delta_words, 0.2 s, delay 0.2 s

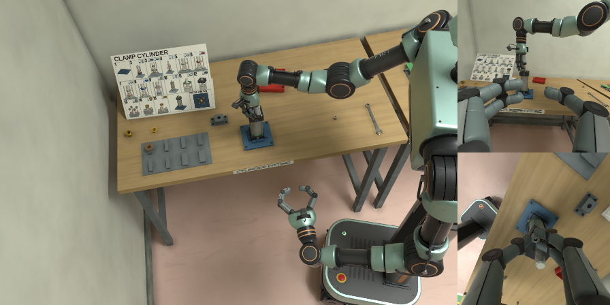R -24 1274 1004, 1 100 1, -68 0 73, 4, tips 0 -12 146, 12 8 146, -12 11 147. L 112 1237 651, -17 -11 98, 99 0 17, 29, tips 0 24 129, 12 -23 131, -12 -23 131. Base. Camera 2317, -7 84 54, 100 9 0

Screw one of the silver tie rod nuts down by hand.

R right 0 open 8t500496499i500505500m500504500 L right 0 close 1t500500500i500501500m500500500 B500500500
